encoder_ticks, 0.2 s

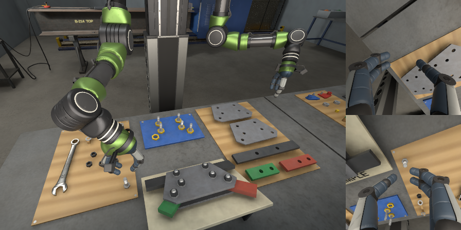R joints 17 20 67 40 -90 85, 581 -304 91, 0 0 -100, -23 -97 0, 26, tips 0 -22 145, 12 22 146, -12 21 146. L joints 51 -6 106 40 -96 99, 354 449 132, 0 0 -100, 82 -57 0, 55, tips 0 37 146, 12 -36 146, -12 -36 146. Torso joints 822. Base. Camera 890 -260 537, -74 24 -63, 28 96 4
2247,2281,2807,2502,1019,3017,26,0,-22,145,12,22,146,-12,21,146,2633,1984,3255,2504,958,3179,55,0,37,146,12,-36,146,-12,-36,146,822,0,0,2048

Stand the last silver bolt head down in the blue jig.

2252,2290,2788,2500,1031,3014,26,0,-23,145,12,22,146,-12,21,146,2634,1984,3255,2504,958,3178,55,0,36,146,12,-36,146,-12,-36,146,822,0,0,2048
